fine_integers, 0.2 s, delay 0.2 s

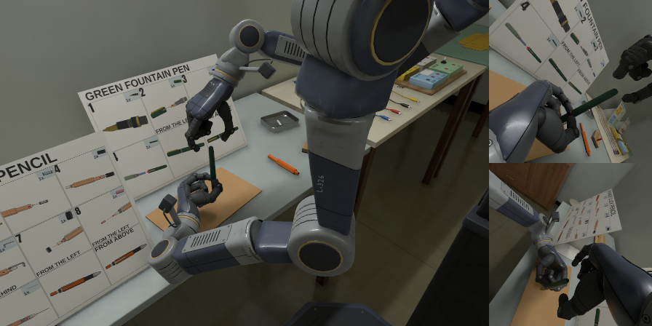R 411 164 200, -6 3 -100, 7 100 3, 37, tips 15 11 115, 15 83 117, 6 43 74, -10 41 66, -22 40 59. L 408 158 98, 4 -100 5, -99 -3 11, 0, tips 18 -35 106, 19 -55 108, 6 -45 63, -10 -43 57, -20 -38 54. Base. Camera -101 520 611, 60 -53 -60, -66 -75 0
41150,16407,19991,-1030,-30808,-484,3708,1521,1133,11531,1483,8344,11747,607,4339,7432,-978,4059,6639,-2171,3950,5923,40815,15823,9830,12393,-10743,11802,17,1785,-3500,10599,1934,-5543,10838,644,-4492,6287,-983,-4284,5679,-2008,-3813,5403,0,0,0

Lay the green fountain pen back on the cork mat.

41164,16756,18023,10505,-29214,-932,1491,1720,2678,10669,1678,6794,10813,609,4338,7421,-979,4059,6648,-2156,3951,5930,40806,15856,9832,12388,-10743,11802,0,1966,-5375,9547,2227,-3854,9570,641,-4497,6351,-1018,-4227,5667,-1932,-3814,5441,-24,-22,-1
